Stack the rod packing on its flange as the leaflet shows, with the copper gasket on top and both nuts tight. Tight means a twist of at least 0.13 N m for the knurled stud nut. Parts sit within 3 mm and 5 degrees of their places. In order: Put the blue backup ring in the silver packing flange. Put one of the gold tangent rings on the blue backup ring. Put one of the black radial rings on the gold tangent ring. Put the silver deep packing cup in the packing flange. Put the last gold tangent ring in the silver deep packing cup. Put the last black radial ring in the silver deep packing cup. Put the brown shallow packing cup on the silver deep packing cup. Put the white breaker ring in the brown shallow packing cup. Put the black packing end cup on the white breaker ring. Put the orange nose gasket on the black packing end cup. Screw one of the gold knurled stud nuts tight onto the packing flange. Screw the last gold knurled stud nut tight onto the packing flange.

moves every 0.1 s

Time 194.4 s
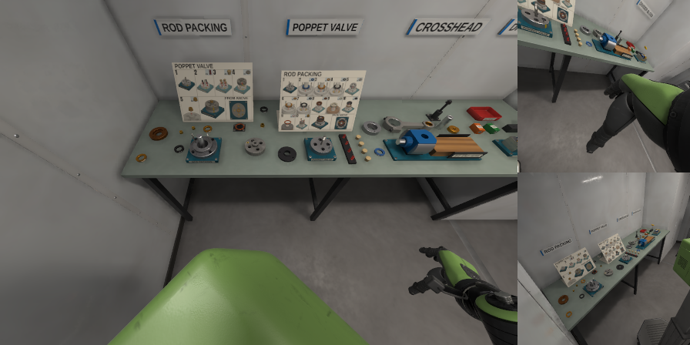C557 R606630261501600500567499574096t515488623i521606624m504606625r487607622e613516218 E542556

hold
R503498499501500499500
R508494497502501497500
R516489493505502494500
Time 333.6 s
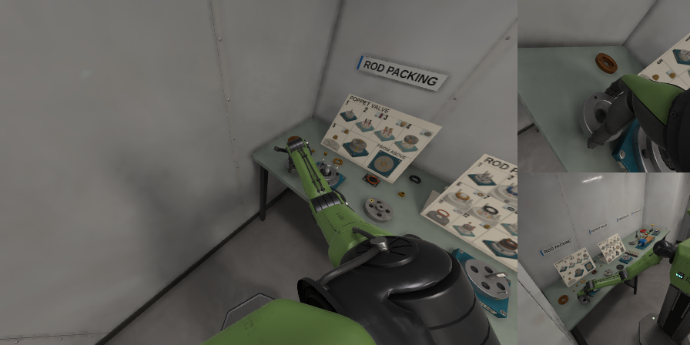C549 R545662409501600500541500591090t515493625i521598626m504599625r487595622e551614312 E474549

R497462496500503500500
R495458492500504500500
R493454489500504500500
R492453485500504500500
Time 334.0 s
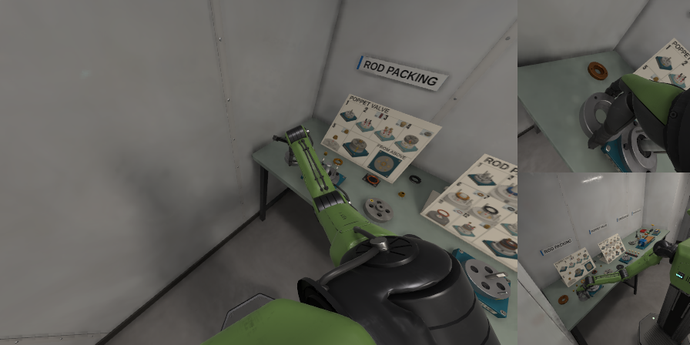C549 R543648406501600500545499589090t514493625i521598626m504599625r487595622e553613312 E474549

R492458483500503500500
R493465484500503500500
R495476487
R497485491t500534502m501487500
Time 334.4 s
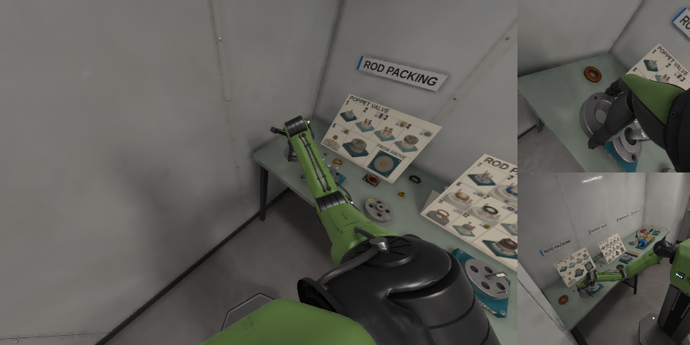C549 R541635400501600501548499587090t514493625i521598626m504599625r487595622e555613312 E474549

R499492495
hold
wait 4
R499495498
hold
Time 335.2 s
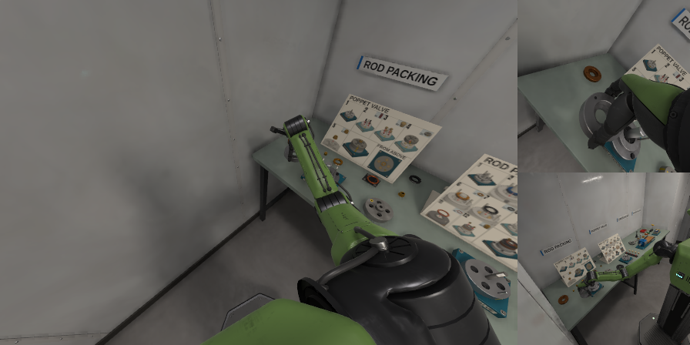C549 R540634400501600500548499587090t514493624i521598626m504599625r487595622e555613312 E474549

R499495498
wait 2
B502500497
B509500487
B518500472
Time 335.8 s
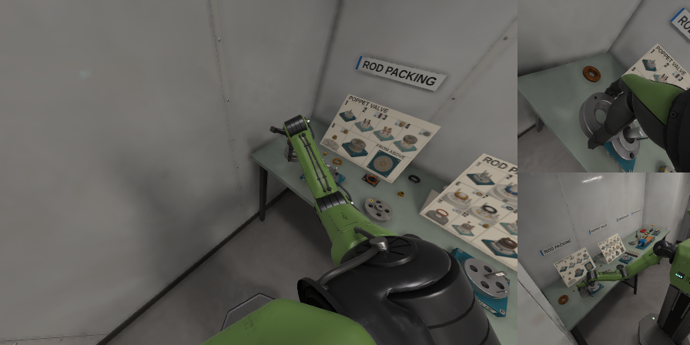C549 R540634400501600500548499587090t514493624i521598626m504599625r488595622e555613312 E474549

R500497500500501500500 B528499456
R501498501t500533503r501493501 B536498444
B544497434
B548497428
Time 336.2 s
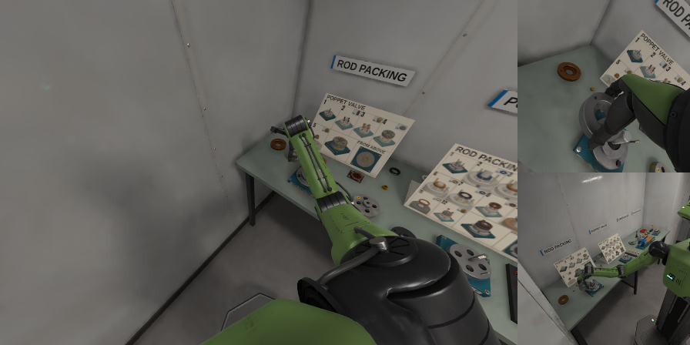C549 R541634399501600500549499587091t515492624i521597626m504599626r488594622e555613312 E474549

R500496499m500488500r501495500 B551497424
B551496423
B551496423
B547497429
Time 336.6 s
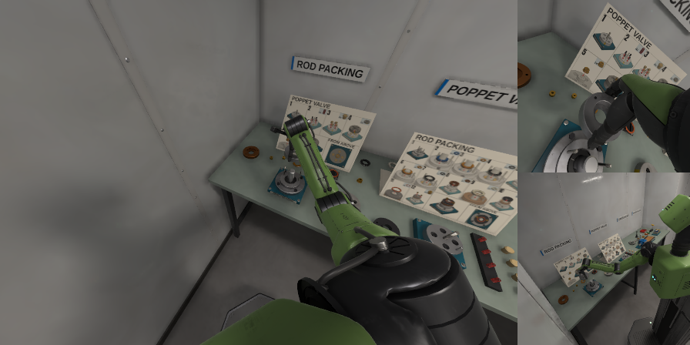C549 R541634399501600500549499587090t515493624i521597626m504599626r488594622e556613311 E474549

B541498440
B533498450
R499494497 B525499461
B516499477
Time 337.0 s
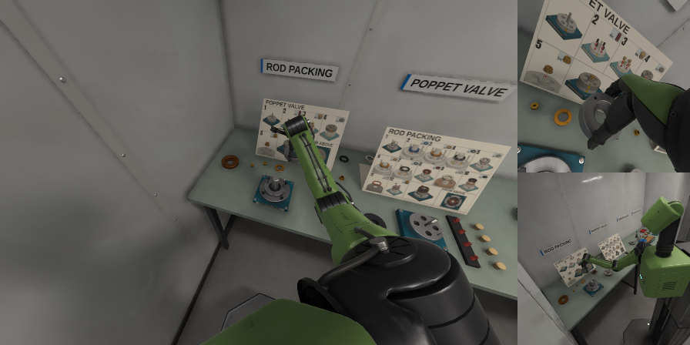C549 R541634399501600500549499587089t515493625i521597626m504599626r488594622e555613311 E474549

R499495497
R499503496t502520496i500491499m500494500r499496500
Rt501478497i501505498m500499500r499501499
R501498500500500500500t500474497i501485498m500495499r499496499 B500500499
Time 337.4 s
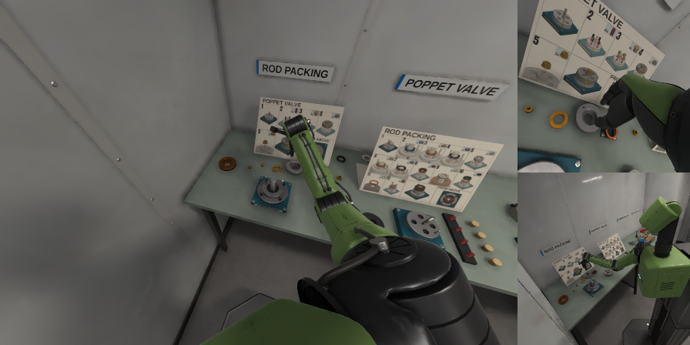C549 R540634400501600501549499587040t515526626i520577626m504585626r488588622e555613312 E474549

Rt500484499i501490499m500495500r500495500
Rt500497499i500492499m500495500
Rt500503499i500493499m500495500r500495500
Rt500504500i500495500m500495500r500495500
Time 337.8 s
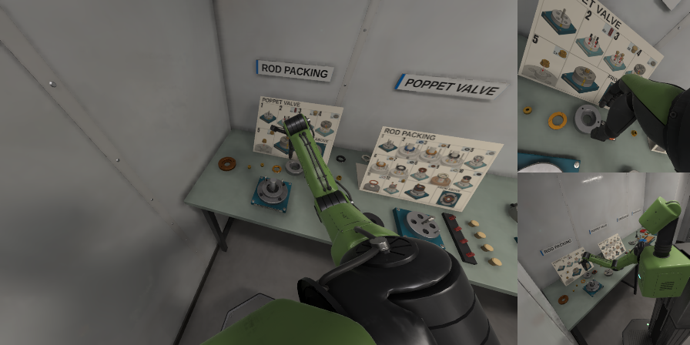C549 R541633400501600501549499587051t515508625i521567625m504580625r488583622e555612312 E474549

Rt500505500m500495500r500495500
Rt500506500i500496500m500495500r500495500
Rt500506500i500495500m500495500r500495500
Rt500506500i500495500m500495500r500495500
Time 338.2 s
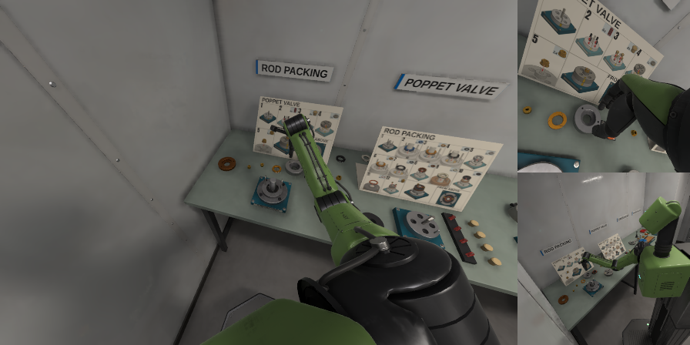C549 R540633400501600501549499587037t515515624i521559625m504573625r488576622e555612313 E474549

Rt500506500i500495500m500495500r500495500
Rt500506500i500495500m500495500r500495500
Rt500506500i500494500m500495500r500495500
Rt500506500m499495500r500495500
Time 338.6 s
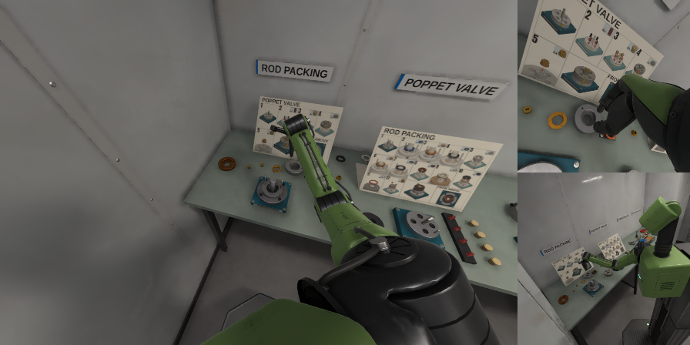C549 R540633400501600501549499587023t515522625i521553626m505567625r488570622e555612313 E474549

Rt500506500m499495500r500495500
Rt500506500m500495500r500495500
Rt500506500m500495500r500495500
Rt500506500m500495500r500495500
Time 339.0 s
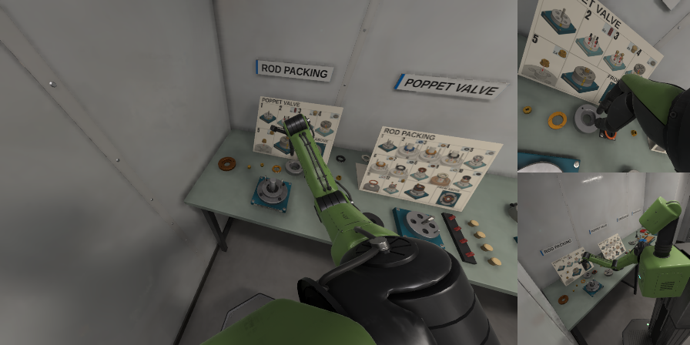C549 R540633400501600501549499587013t515528625i521550626m504561625r488564622e555612313 E474549

Rt500506500m500495500r500495500
Rt500506500m500495500r500495500
R500501500t499506500m500495500r500495500
R500506500t499506500m500495500r500495500e500506500
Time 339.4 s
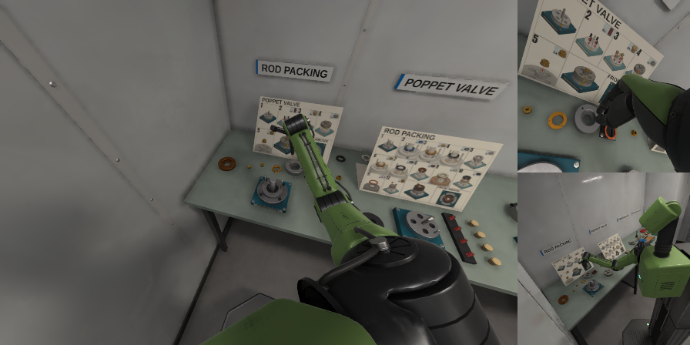C549 R540633400501600501549499587001t515536625i521550626m504554626r488557622e555612313 E474549

R500514500t500506500r500495500e500514500
R500522500t501506498i499497499m500498499r500495500e500521500
R500524500t502518493i499490496m501495497e500523499
R499523500t503527487i498484492m501492496e500523500
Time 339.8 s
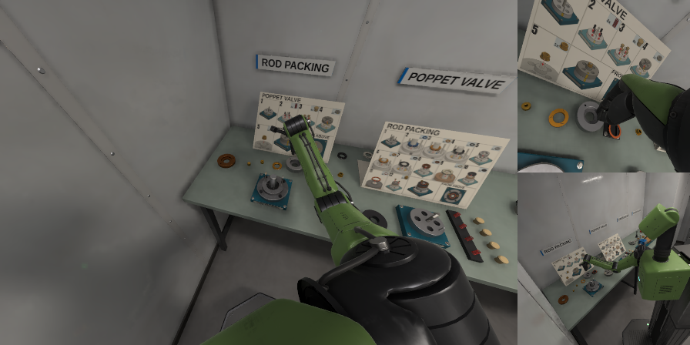C549 R541634400501600501549499587000t515541624i521551626m504550625r488552622e555614312 E474549

R499517500t505531483i498480490m501491495e500520501
Ri497482491m500492496e500512501
R500501500t505528485
Rt505527486
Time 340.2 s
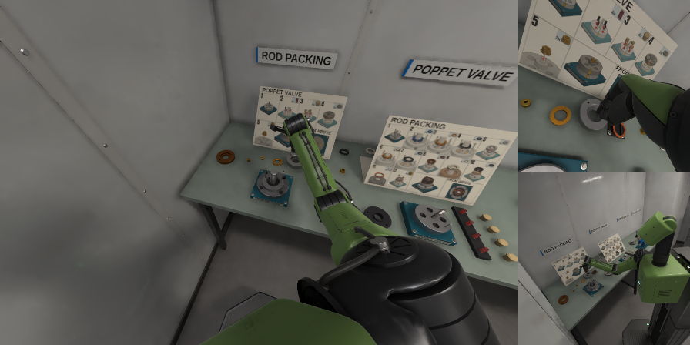C549 R540632400501600501549499587000t513546622i521550625m503549624r488551622e555612313 E474549

hold
hold
Rt505520490i499485493m502494497
Rt505519490
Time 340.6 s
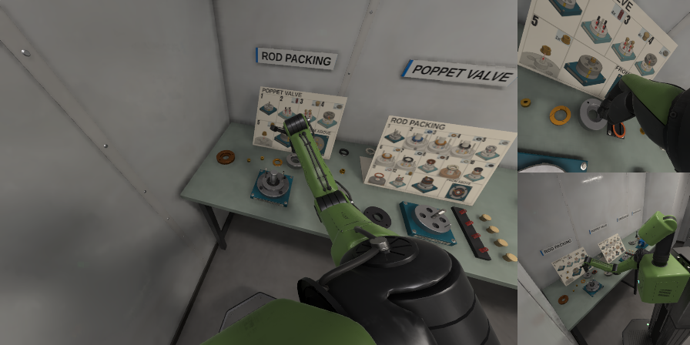C549 R540633400501600501549499587000t513547622i520551626m503549624r488551622e555612313 E474549

Rt505521490i500483493
Rt506526486i502480490m501492495
R500501500t506527485i502479490r500501500
R502504503t504509497i501494497m500507501r499512503
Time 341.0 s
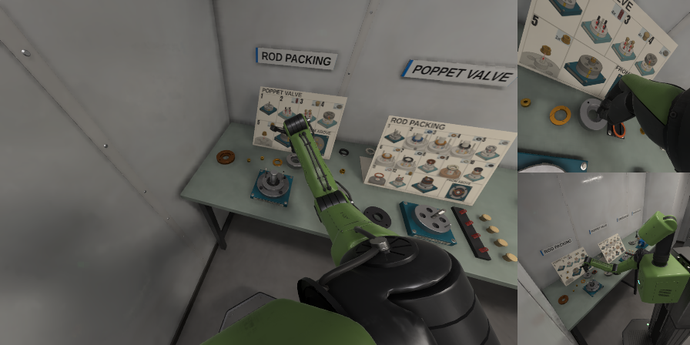C549 R540633400501600501549499587000t513547622i520551625m504549624r488551622e555612313 E474549

R504508507t500469505i501528503m499540503r498543502
R507516512t500437498i502561494m499563496r499560495
R509523515500499500500t500436495i501556493m500551494r501547492
R509527512
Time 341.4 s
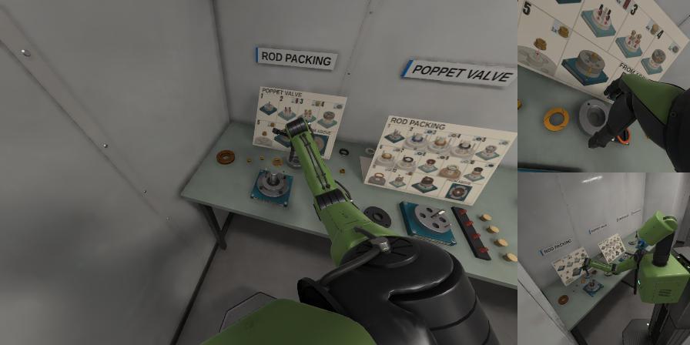C549 R543640405501600500549499587096t514487622i522608622m504610622r487611619e554612313 E474549

R506526508500498500500t501483493i499513494m501511495r501510495
R503521503
R501514500
hold
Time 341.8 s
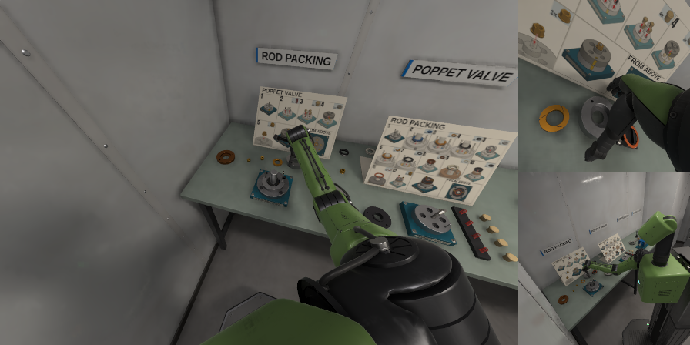C549 R545648406501600500547500588096t515477617i521616618m504617619r487618615e554612313 E474549

R500502499
hold
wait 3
R501500501
hold
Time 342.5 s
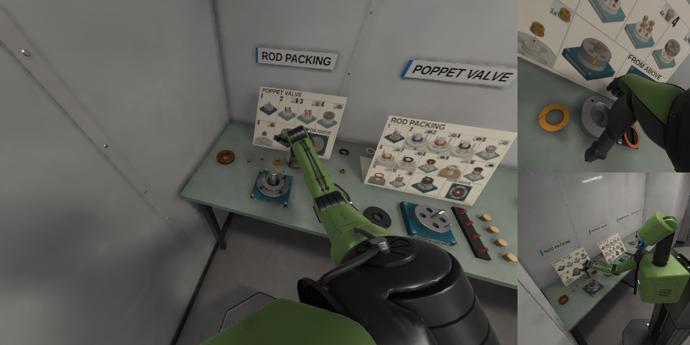C549 R545648406501600500547499588096t515477617i521616618m504617619r487618615e554613312 E474549

hold
R500500500
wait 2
R500502500
R500505500500499500500
R501509500
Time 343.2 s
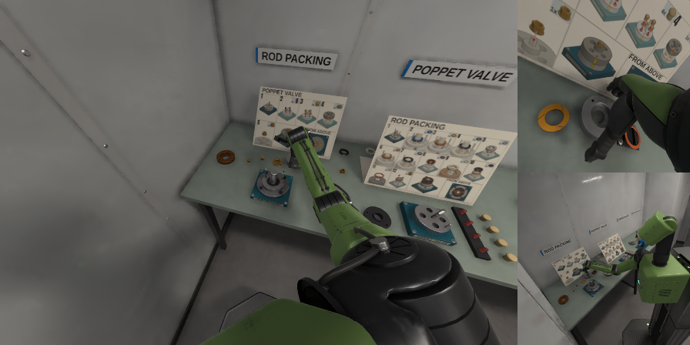C549 R545649407501600500547499588096t515477617i521616618m504617619r487618615e554613312 E474549

R501512500500499500500
R501512501500499500500
R501510500
R501507500
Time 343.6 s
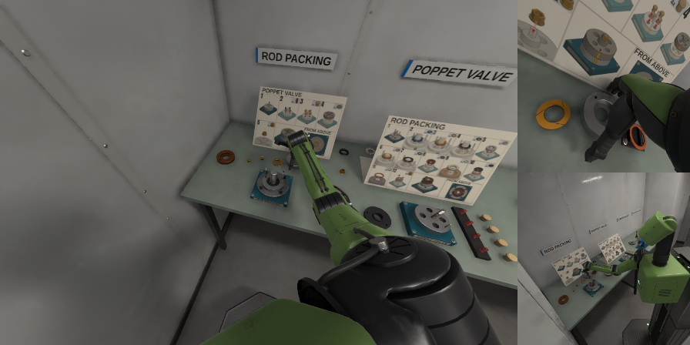C549 R546654407501600500546499589096t515477617i521616618m504617619r487618615e554613312 E474549

R500504500
R500502500
hold
hold
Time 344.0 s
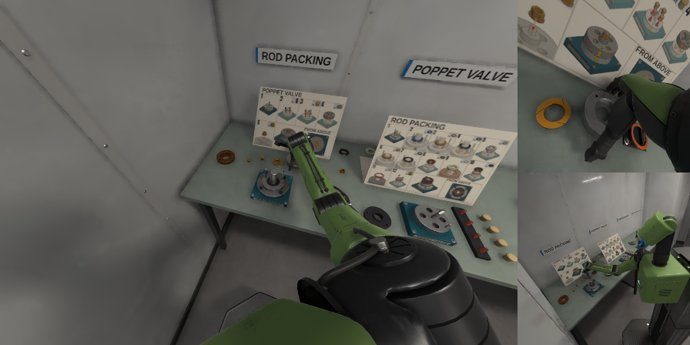C549 R546655407501600500546499589096t515477617i521616618m504617619r487618615e554614312 E474549

R499500497
R499500495
hold
R500500498
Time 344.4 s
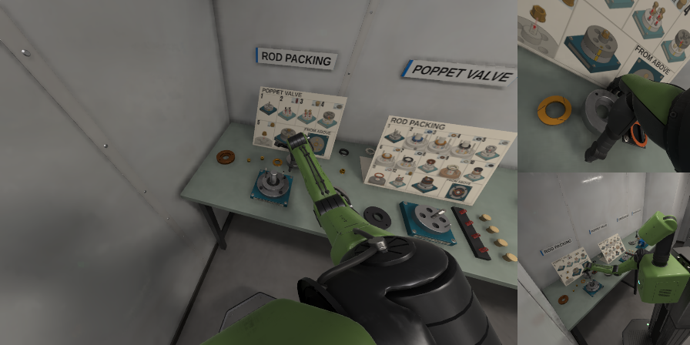C549 R545655406501600500546499589096t515477617i521616618m504617619r487618615e554614311 E474549

hold
hold
Rt500502501i500497502m500496502r500495503
Rt500505503i500496503m500495503
Ri500496503m500495503r500495503
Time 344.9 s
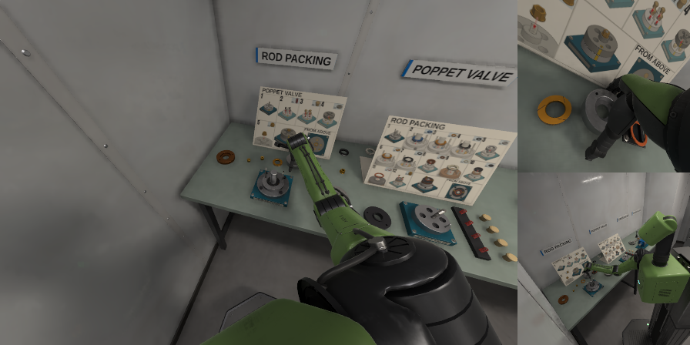C549 R546655405501600500546499589096t515480619i521613620m504614621r487613618e554615310 E474549

Ri500495503m500496503r500495503
Ri500494504m500496503r500495503
Rt500505503i500499500m500495503r500495503
Rm500499500r500495501
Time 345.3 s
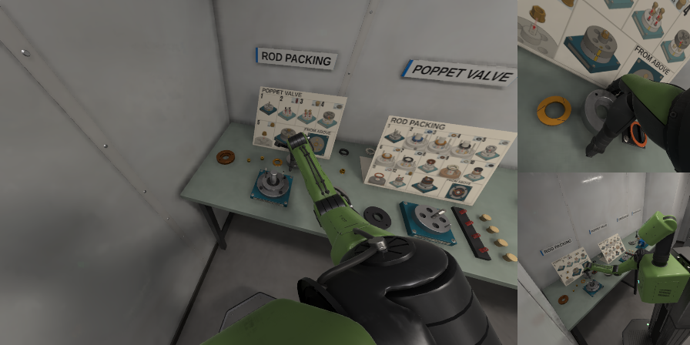C549 R546655405501600501546499589096t515484621i521612621m504610624r487607621e554614310 E474549

Rt500506502r500494501
Rt500506502r500495500
Ri500501500r501500500
Rr501500500
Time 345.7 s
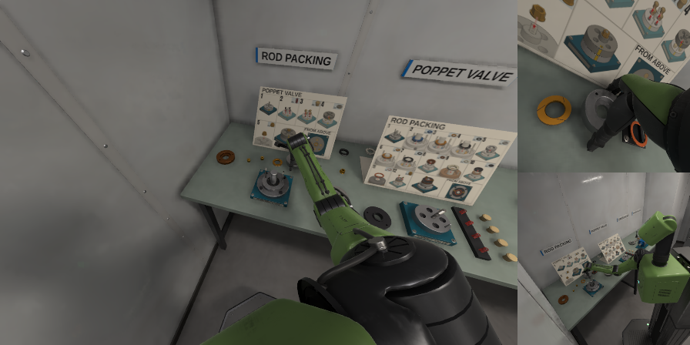C549 R546655405501600500546499589096t515490624i521613620m504611623r488606621e554615310 E474549

hold
Rr500499500
Rt500501500
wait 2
Rt500497499
Rt501500500i500495502m500498500r500500501
Rt500509502i500490503m500496501r500499501
Rt500518503i500487504m500493501r500498501
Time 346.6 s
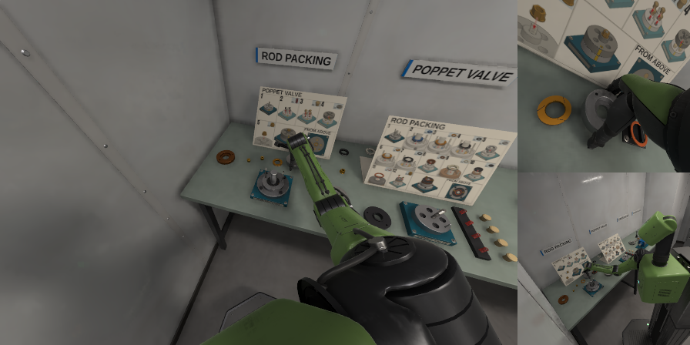C549 R545655405501600500546499589096t515496625i521609622m504610623r487606622e554615310 E474549

Rt500518503i500487504r500497501
Rt500516502i499487505m500491503r500497501
Ri499486505
hold
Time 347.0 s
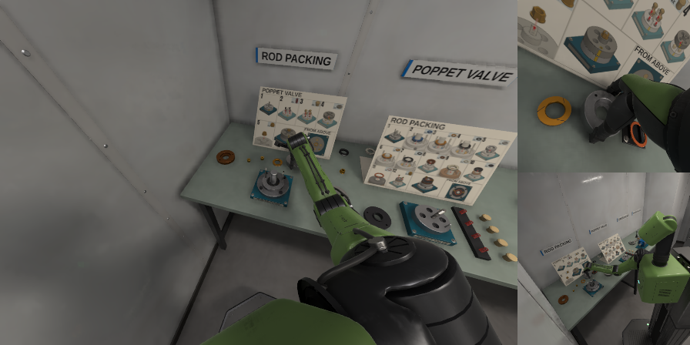C549 R546655406501600501546499589091t515501626i521608623m504607625r487603623e554614311 E474549

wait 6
R499500499
R499498499
R499497499
R499495499
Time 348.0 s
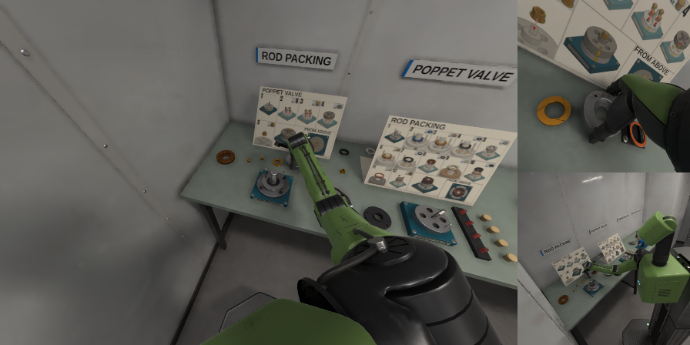C549 R546654405501600501546499589091t515500626i521607624m504606625r487603623e555615310 E474549

hold
hold
Rt500517501i499488503m500495500
hold
hold
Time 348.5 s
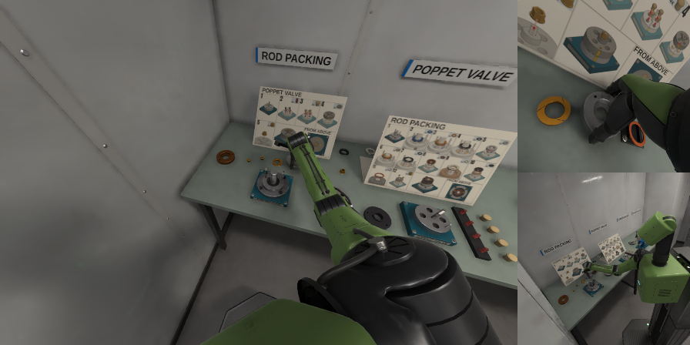C549 R546654405501600500546499589091t515500626i521606624m504606625r487602623e555614310 E474549

R500496500500501500500
R500495500
hold
hold
